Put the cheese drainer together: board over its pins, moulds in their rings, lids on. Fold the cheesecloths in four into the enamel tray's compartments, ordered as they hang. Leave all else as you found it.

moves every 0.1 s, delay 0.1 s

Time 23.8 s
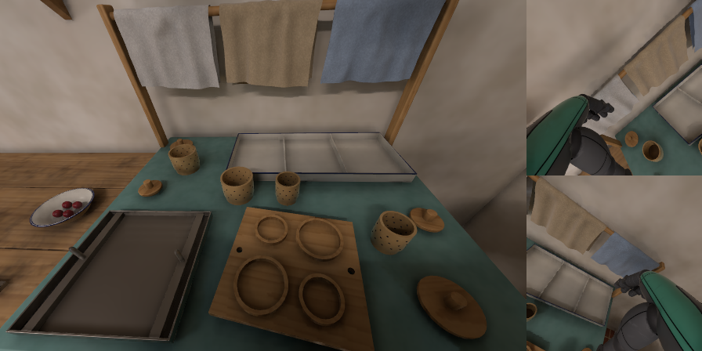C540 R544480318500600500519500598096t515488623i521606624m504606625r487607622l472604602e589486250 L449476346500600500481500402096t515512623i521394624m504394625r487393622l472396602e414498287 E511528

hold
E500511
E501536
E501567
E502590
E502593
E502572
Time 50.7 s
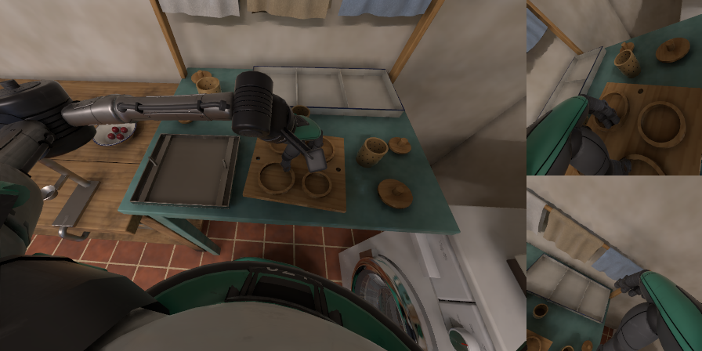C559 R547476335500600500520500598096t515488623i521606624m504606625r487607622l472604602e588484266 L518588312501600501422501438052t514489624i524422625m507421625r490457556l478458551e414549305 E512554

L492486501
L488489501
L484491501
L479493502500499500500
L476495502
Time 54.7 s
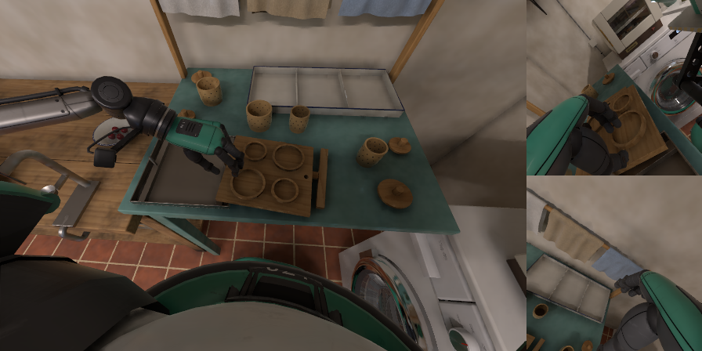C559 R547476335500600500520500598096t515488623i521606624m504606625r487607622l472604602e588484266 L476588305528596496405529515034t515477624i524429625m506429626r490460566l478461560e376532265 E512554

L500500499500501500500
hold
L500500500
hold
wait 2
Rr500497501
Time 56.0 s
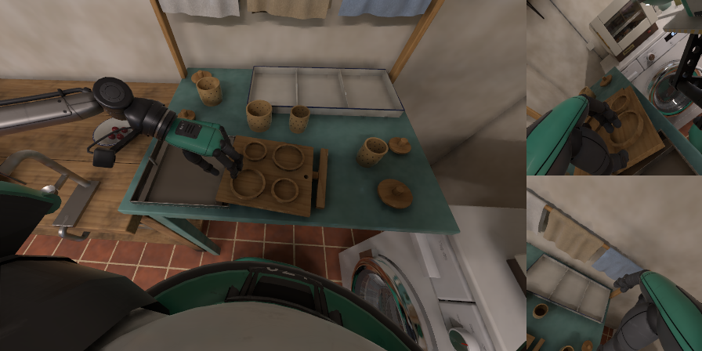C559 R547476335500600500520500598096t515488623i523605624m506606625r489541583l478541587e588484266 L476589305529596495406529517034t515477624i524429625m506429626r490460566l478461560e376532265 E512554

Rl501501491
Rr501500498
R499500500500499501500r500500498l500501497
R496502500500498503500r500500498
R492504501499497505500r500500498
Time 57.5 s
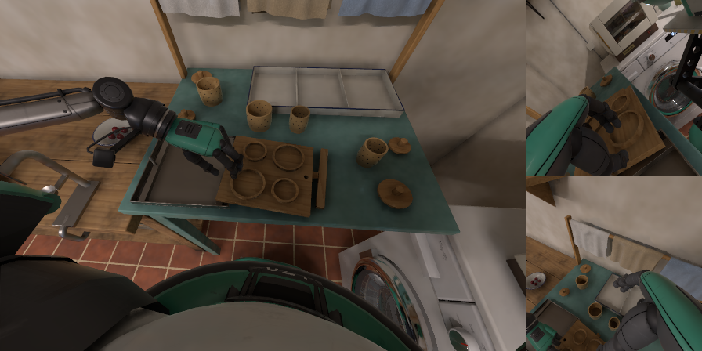C559 R523480331449584482488513598096t515488623i524605624m506606625r490540566l479539560e595492267 L476589305529596495406529517034t515477624i524429625m506429626r490460566l478461560e376532265 E512554

R475475479485491538500e514519500
R481467479482492541500e515519499
R490461482479494542500e515520497
R500455485475495543500e515520496
R511453492472496544500e515522496
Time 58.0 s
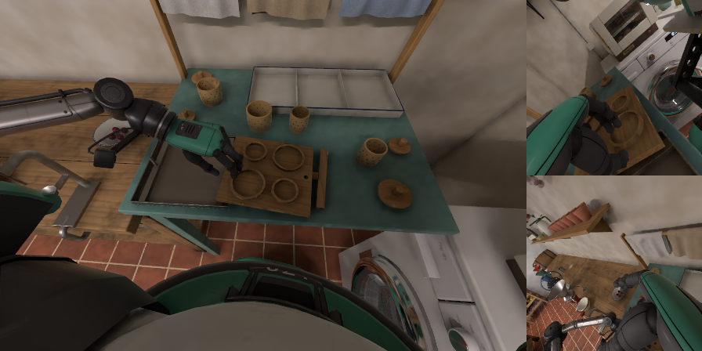C559 R510464320414528457462522590096t515488623i524605624m506606625r490540566l479539560e602500266 L476589305529596495406529517034t515477624i524429625m506429626r490460566l478461560e376532265 E512554

R521450500469496545500e515521495
R530454509465497544500e514521495
R535460517462497543500e513520494
R534472525459497541500e511520495
R529486533457496538500e507519498
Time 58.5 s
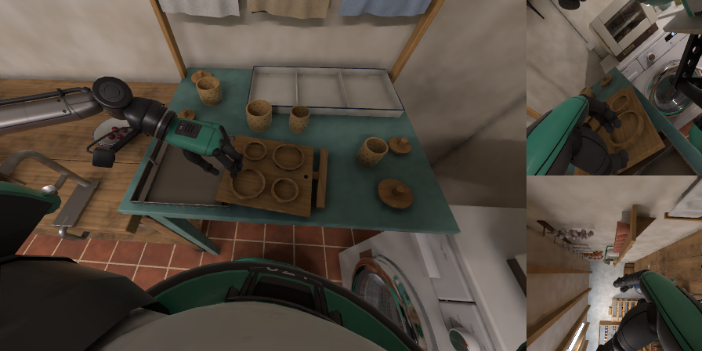C559 R519440320425449459440529574096t515488623i524605624m506606625r490540566l479539560e609510264 L476588305529596495406529517034t515477624i524429625m506429626r490460566l478461560e376532265 E512554

R520502540454496535500e505519501
R511521544450496530500e503519502
R501540544447496525500e502517502
R494556539446495520500e502515500
R485571530446494515500
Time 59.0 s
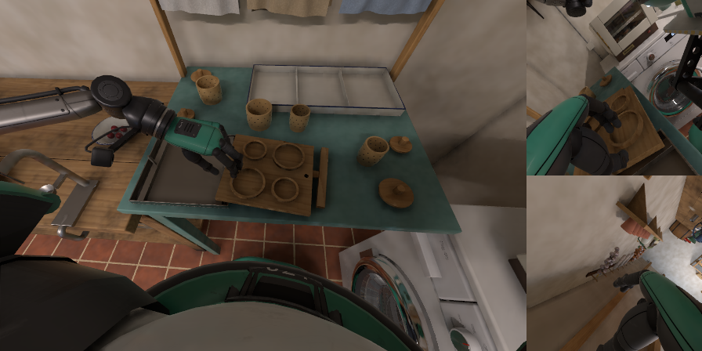C559 R532440344476407528415534540096t515488623i524605624m506606625r490540566l479539560e611518263 L476588305529596495406529517034t515477624i524429625m506429626r490460566l478461560e376532264 E512554

R479586519445493510500e501516501
R477592508445493507500e502514500
R479597498444492505500e503514498
R486602491443492507500e504516496
R495600484442494510500e505517493
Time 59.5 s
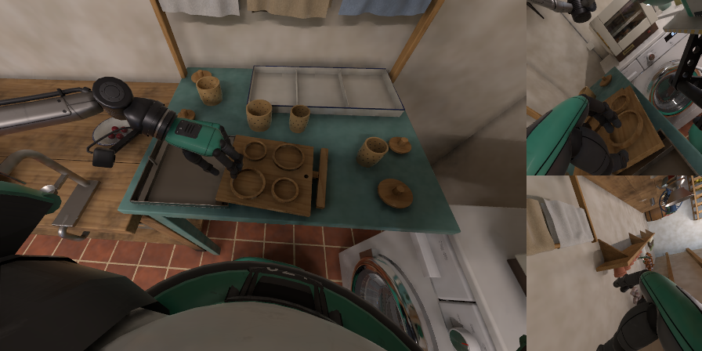C559 R523485355482465592406535495096t515488623i524605624m506606625r490540566l479539560e612526263 L476588305529596495406529517034t515477624i524429625m506429626r490460566l478461560e376532265 E512554

R504601481440498514500
R513596477439502516500
R522588471441506517500
R525576467444507517500
R521563466449507515500
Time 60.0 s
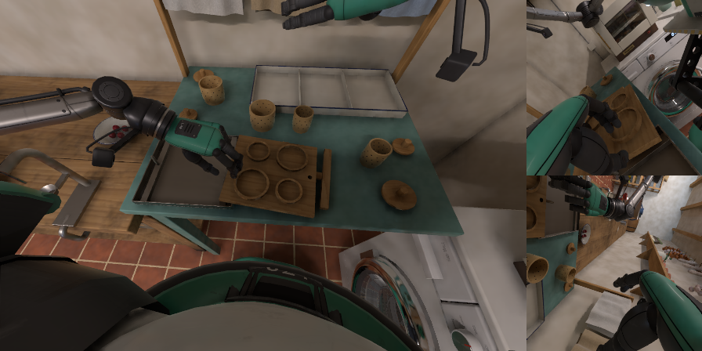C560 R524537344476555580403493476096t515488623i524605624m506606625r490540566l479539560e618536257 L476589305529595495406530517034t515477624i524429625m506429626r490460566l478461560e378532264 E512554

R514551467454507513500
R508540469460506510500
R506530472466505509500
R507522476473504507500
R508516481479503505500
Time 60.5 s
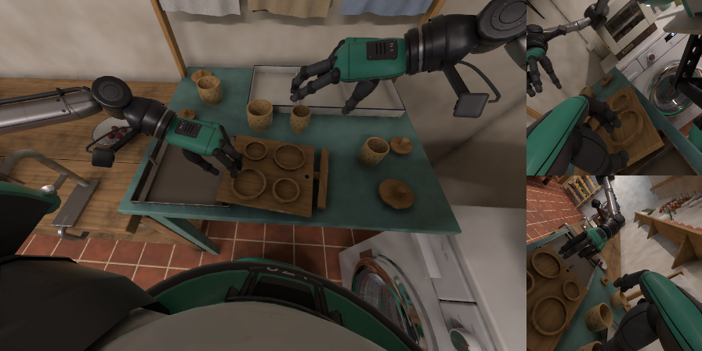C559 R528563326466590526407464504096t515488623i524605624m506606625r490540566l479539560e619543251 L476588305529596495406529517034t515477624i524429625m506429626r490460566l478461560e377532264 E512554

R507510486486502504500
R506505491492502503500
R506502496497501501500
hold
hold
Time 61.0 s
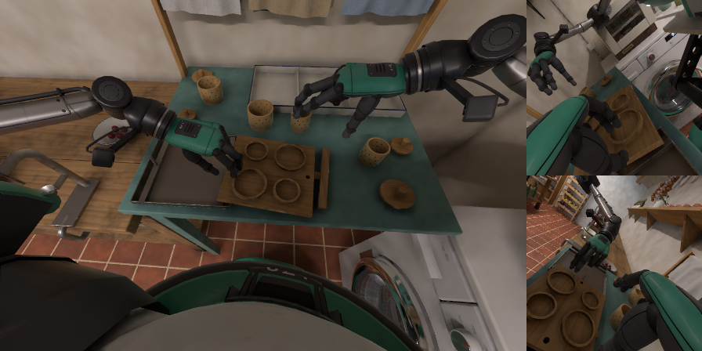C559 R529567320462592507409461516096t515488623i524605624m506606625r490540566l479539560e620545249 L476588305529596495406529517034t515477624i524429625m506429626r490460566l478461560e377532264 E512554

hold
E496498
E479488
E449472
E414451
E382433
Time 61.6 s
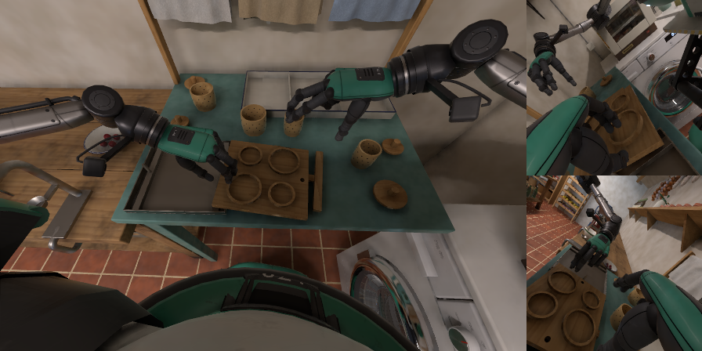C557 R523568321462592505408461510096t515488623i524605624m506606625r490540566l479539560e618546256 L471589302529596497405529511034t515477624i524429625m506429626r490460566l478461560e375533256 E508552

E360420
E351416
E357419
E377430
E409448
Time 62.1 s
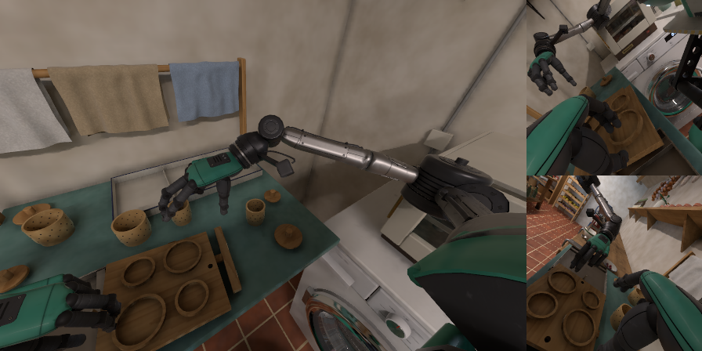C535 R463576312467592480422461451096t515488623i524605624m506606625r490540566l479539560e577554320 L433597265525596515419529450034t515477624i524429625m506429626r490460566l478461560e386541169 E470531

hold
hold
hold
hold
hold
